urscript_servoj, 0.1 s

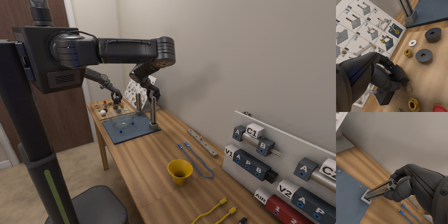R joints 92 37 -119 117 39 -73 111, 492 -128 206, 0 0 -100, 97 -23 0, 25, tips 13 19 104, 19 56 105, 5 56 105, -8 36 47, -18 35 43. L joints 42 55 -70 61 116 -36 -66, 524 380 49, 0 0 -100, -73 68 0, 37, tips 13 -12 105, 20 -61 106, 5 -61 105, -9 -35 47, -18 -35 42. Torso joints 849. Base. Camera -139 -853 590, 65 62 -44, 69 -72 2
servoj([1.6053, 0.6441, -2.0842, 2.0495, 0.6770, -1.2786, 1.9377]) # right
rq_move(177) # right
set_thumb([0.013, 0.019, 0.104]) # right
set_index([0.019, 0.056, 0.105]) # right
set_middle([0.005, 0.056, 0.105]) # right
set_ring([-0.008, 0.036, 0.047]) # right
set_little([-0.018, 0.035, 0.043]) # right
servoj([0.7302, 0.9628, -1.2141, 1.0654, 2.0163, -0.6232, -1.1522]) # left
rq_move(139) # left
set_thumb([0.013, -0.012, 0.105]) # left
set_index([0.020, -0.061, 0.106]) # left
set_middle([0.005, -0.061, 0.105]) # left
set_ring([-0.009, -0.035, 0.047]) # left
set_little([-0.018, -0.035, 0.042]) # left
set_torso([0.849])
set_base([0.000, 0.000, 0.0000])

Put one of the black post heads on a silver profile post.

servoj([1.6027, 0.6413, -2.0860, 2.0393, 0.6857, -1.2746, 1.9281]) # right
rq_move(224) # right
set_thumb([0.014, 0.042, 0.097]) # right
set_index([0.018, 0.044, 0.101]) # right
set_middle([0.004, 0.046, 0.101]) # right
rq_move(186) # left
set_thumb([0.014, -0.033, 0.100]) # left
set_index([0.019, -0.050, 0.103]) # left
set_middle([0.005, -0.051, 0.102]) # left
set_ring([-0.009, -0.036, 0.047]) # left
